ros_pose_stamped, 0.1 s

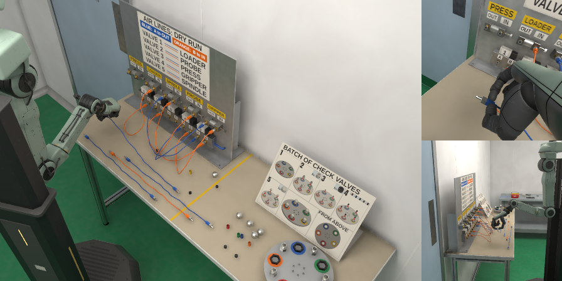R 509 -36 132, 15 28 -95, 90 -43 2, 0, tips 23 42 129, 28 67 131, 8 54 76, -13 52 68. Base. Camera -844 -903 1464, 69 18 -70, 25 -97 0
pose: {position: {x: 0.5094, y: -0.0359, z: 0.1320}, orientation: {x: -0.833, y: -0.529, z: -0.141, w: 0.080}}
gripper: {position: 0.0000}
thumb: {thumb_x: 0.0227, thumb_y: 0.0421, thumb_z: 0.1286}
index: {index_x: 0.0277, index_y: 0.0670, index_z: 0.1315}
middle: {middle_x: 0.0082, middle_y: 0.0544, middle_z: 0.0761}
ring: {ring_x: -0.0134, ring_y: 0.0519, ring_z: 0.0678}
base: {forward: 0.0000, left: 0.0000, turn_left: 0.000}

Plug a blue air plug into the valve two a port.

pose: {position: {x: 0.5243, y: -0.0381, z: 0.1543}, orientation: {x: -0.872, y: -0.462, z: -0.147, w: 0.068}}
gripper: {position: 0.0003}
thumb: {thumb_x: 0.0244, thumb_y: 0.0557, thumb_z: 0.1217}
index: {index_x: 0.0273, index_y: 0.0537, index_z: 0.1229}
middle: {middle_x: 0.0082, middle_y: 0.0534, middle_z: 0.0771}
ring: {ring_x: -0.0134, ring_y: 0.0519, ring_z: 0.0677}
